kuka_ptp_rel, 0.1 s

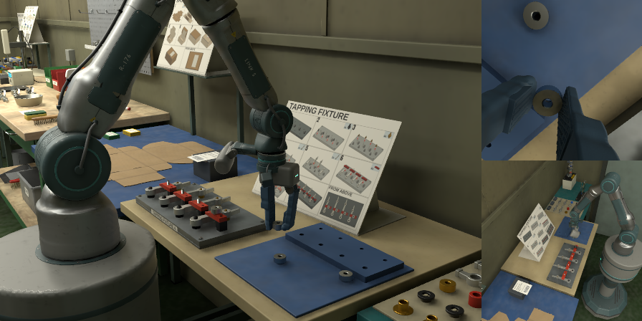R joints 12 27 125 -1 28 -34, 456 -95 57, 0 -1 -100, -38 92 -1, 27. Torso joints 225. Base. Camera -344 -984 560, 60 75 -28, 78 -63 -3

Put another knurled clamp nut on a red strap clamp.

PTP_REL {A1 -1.63, A2 -1.00, A3 0.58, A4 0.24, A5 0.60, A6 -8.09}
GRIP(0.3)
